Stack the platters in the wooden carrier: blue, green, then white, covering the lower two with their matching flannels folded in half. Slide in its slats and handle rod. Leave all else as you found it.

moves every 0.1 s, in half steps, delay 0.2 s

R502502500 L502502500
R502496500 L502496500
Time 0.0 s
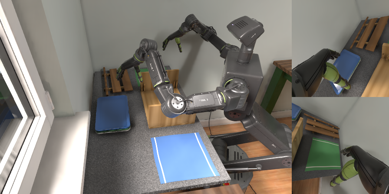C536 R546636577500600499406500534096t515488623i521606624m504606625r487607622l472604602e614623619 L480636481500600500594500467096t515512623i521394624m504394625r487393622l472396602e530631418

R502482498e500480500 L502482500e500482500
R502466498e500464500 L502466498e500464498
R500458500e500458500 L500458498e500456498
R502464500e500462500 L500464500e500462500
R502476500e502470500 L502474500e500472500
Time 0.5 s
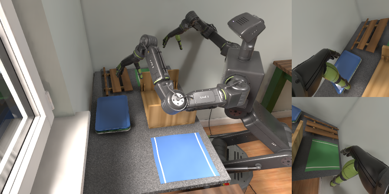C536 R546629578500600499406500534096t515488623i521606624m504606625r487607622l472604602e614617619 L480629481500600500594499467096t515512623i521394624m504394625r487393622l472396602e530624418

R502492500
hold
hold
hold
hold
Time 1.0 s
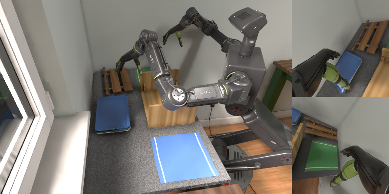C536 R546626578500600499406500534096t515488623i521606624m504606625r487607622l472604602e614613619 L480626481501600500594499467096t515512623i521394624m504394625r487393622l472396602e530621418

E496500
E477502
E449505
E427507
E424507
E445505
hold
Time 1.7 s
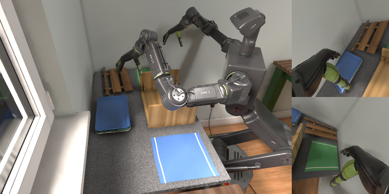C536 R546626578500600499406500534096t515488623i521606624m504606625r487607622l472604602e614613619 L480626481501600500594499467096t515512623i521394624m504394625r487393622l472396602e530621418

hold
hold
hold
hold
hold
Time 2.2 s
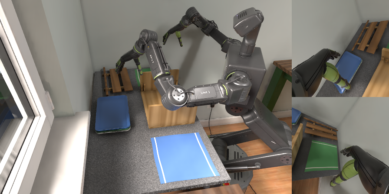C536 R546626578500600499406500534096t515488623i521606624m504606625r487607622l472604602e614613619 L480626481501600500594499467096t515512623i521394624m504394625r487393622l472396602e530621418

hold
R501502496
R500502487496500501500
R499502475488498502500
R499504462482496502500e497498499
R498504448475496501500e497494499
R499502434468496499500e497490497
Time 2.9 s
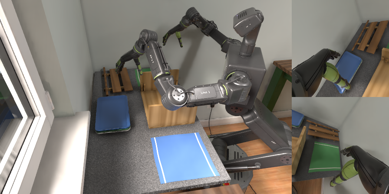C536 R545626570499599489405503532096t515488623i521606624m504606625r487607622l472604602e613613619 L480625481500600500594499467096t515512623i521394624m504394625r487393622l472396602e530621418

R503500420461498499500e494492496
R509496407454498496500e492492495
R516490398447498489500e489492493
R523484389441502483500e489490493
R532476384436504476500e489488493
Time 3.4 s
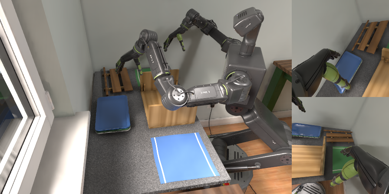C536 R548624544506586449406521525096t515488623i521606624m504606625r487607622l472604602e611611617 L480626481501600500594499467096t515512623i521394624m504394625r487393622l472396602e530621418

R538466382430506470500e488488491
R542454382425510459500e488488491
R546444387423514447500e488484490
R545434396424516436500e486486490
R539426409422518426500e488486490
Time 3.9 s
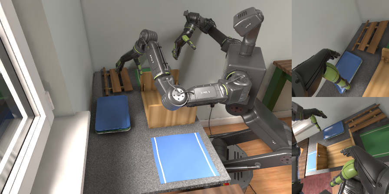C536 R558611514520536409421561507096t515488623i521606624m504606625r487607622l472604602e608606615 L480626481501600500594499467096t515512623i521394624m504394625r487393622l472396602e530621418

R531422421424522413500e487484488
R517422436428522403500e488484490
R501428451429524394500e484486487
R483440464433526386500e486486486
R467456474436526383500e486484486
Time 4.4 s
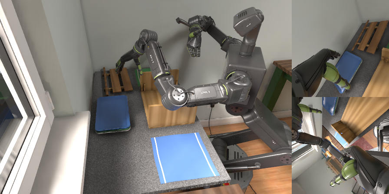C536 R562585493487455412499589454096t515488623i521606624m504606625r487607622l472604602e604602611 L480625481501600500594499467096t515512623i521394624m504394625r487393622l472396602e530620418

R453476483439528380500
R450488491443528378500
R454496496446526381500
R460506495450526386500
R464522500451530390500
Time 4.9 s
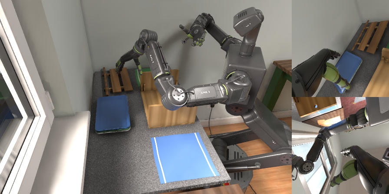C536 R548580491423467445549525416096t515488623i521606624m504606625r487607622l472604602e601595606 L480626481501600500594499467096t515512623i521394624m504394625r487393622l472396602e530621418

R470536505453534394500e498466477
R476548509454536398500e500466477
R483556511456540403500e500466477
R493562515459544411500e502468476
R501564519464546417500e503468478
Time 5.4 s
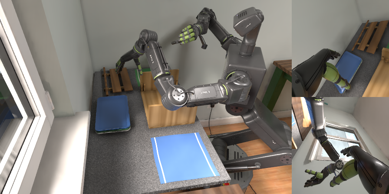C536 R539593493412540473505451413096t515488623i521606624m504606625r487607622l472604602e600586600 L480626481501600500594499467096t515512623i521394624m504394625r487393622l472396602e530621418

R506562523469548426500e503470478
R513560525472550434500e504472477
R518558525476550441500e505474479
R520552527480548450500e506476481
R523546528484546457500e506478483
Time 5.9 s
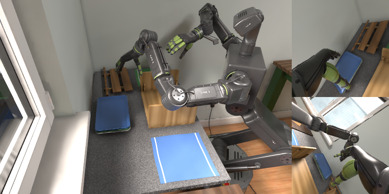C536 R543612500449585486434451444096t515488623i521606624m504606625r487607622l472604602e601578594 L480626481501600500594499467096t515512623i521394624m504394625r487393622l472396602e530621418

R525540527489542464500e505480483
R523534523491538469500e503482486
R522530520493532475500e504486488
R519524518495526481500
R516516515497520486500
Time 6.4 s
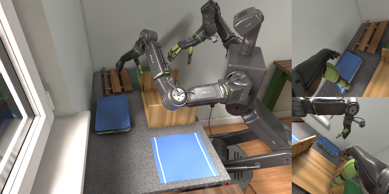C536 R549623507475596490406474480096t515488623i521606624m504606625r487607622l472604602e602574590 L480626481501600500594499467096t515512623i521394624m504394625r487393622l472396602e530621418

R512510510499514492500
R506506504501508496500
hold
hold
hold
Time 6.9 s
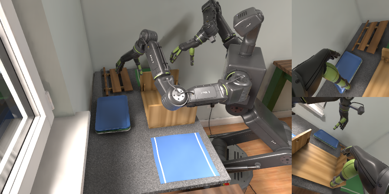C536 R552625509482598491402481492096t515488623i521606624m504606625r487607622l472604602e603572589 L480626481501600500594499467096t515512623i521394624m504394625r487393622l472396602e530621418

hold
hold
R503502501
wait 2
R499504498t500501500i500499500m500499500r500499500l500499500 L501502502t500499500i500501500m500501500r500501500l500501500
R482506496t500511501i500488501m500488500r500488500l500491505 L492504507500496500500t500489501i500512501m500512500r500512500l500509505
R458508496t500512501i500486501 L483510512499490498500t500488501i500514501r500512500l500508504
R436514494t500514501i500487500m500488500r500489500 L473514520499486498500t500487501i500512500m500512500r500512500
R417518490t500513500i500488500m500488500r500488500l501490503 L465516528499484498500t500494500i500505500m500505500r500505500l501505502
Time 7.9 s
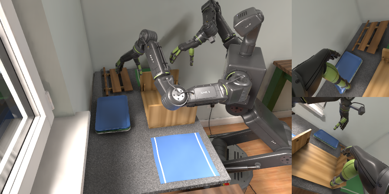C536 R548626508482598491402481492083t515497624i521594625m504597625r488597622l472598606e600574588 L479626483501600500596499471083t515503624i521406625m504403625r487403622l472402606e530620420

R410518488t500512500i500488500m500488500r500488500l501489502e454520472 L462516531499482498500t500499500i500501500m500501500r500504500l500503501
R407516489t500512500i500488500m500488500r500488500l500487501e457520469 L462516529499480498500t500493500i500504500m500502500
R406516487t500511500i500488500m500488500r500488500l500491500e456522467 L462516529501480497500t500499500i500501500m500501500
R408518487t500510500i500495500m500488500r500488500l500490500 L463518528501480497500t500493500i500503500m500502500
R406516487t500507500i500495500m500495500r500495500l500496500 L464518530499480498500t500502500i500498500
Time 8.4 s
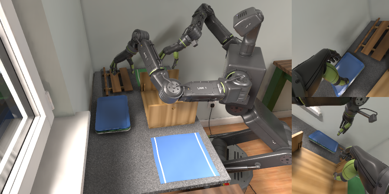C536 R525630505483598492402482492050t515514625i521578625m504580625r488581622l473581609e588580580 L469630489504600500599496486069t515494625i521412625m504409625r488409622l473411609e527619432

R409516489t500502500m500496500r500496500l500497500 L462518531499480498500
R413516489t500499500i500499500m500499500l500498500 L463516528499482498500m500501500
R419514489t500506498i500496499m500496499e466528459 L467514527499484498500
R439510490t500501500i500499500m500499500e477520466 L477510519500488500500
R459506494t500507499i500496500m500498500e483518476 L485506512500490500500
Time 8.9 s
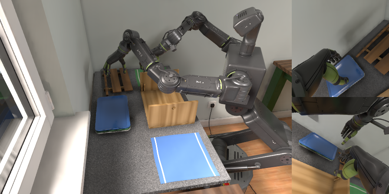C536 R500635502483598492402483492035t515521624i521571625m504571625r488571622l473574610e576589569 L458635497508600500600492504070t515495625i521411625m504410625r488410622l473412609e527615449

R482504496t501511498i500494499m500497499e495508491 L494502506
Rt500499500i500501500m500501500
hold
hold
hold
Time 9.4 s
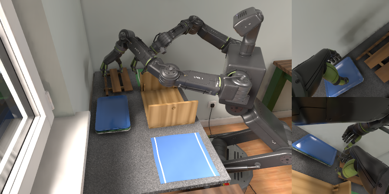C536 R492637501483598491402482492025t516528623i521567625m504569625r488571622l473573610e574591566 L455636500508600501599492510070t515496625i521411625m504411625r488410622l473412609e528614453

hold
L504502501
hold
hold
hold
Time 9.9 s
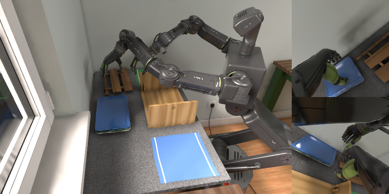C536 R492636501482598491402482492031t515524624i521570625m504570625r488571622l473573610e574591566 L455637500508600501599492510070t515496625i521411625m504411625r488410622l473412609e528614453

B501504502
B502515509
B503526516
B504530519
R500502494 B504524515
B502511506
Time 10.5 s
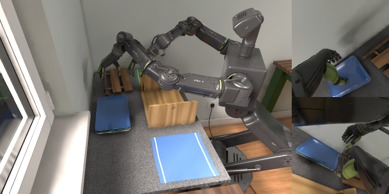C536 R487637486483598491402482488031t515524624i521570625m504570625r488571622l473573610e567591555 L451637483508600501599492514070t515496625i521411625m504411625r488410622l473412609e525614440

hold
hold
hold
hold
hold
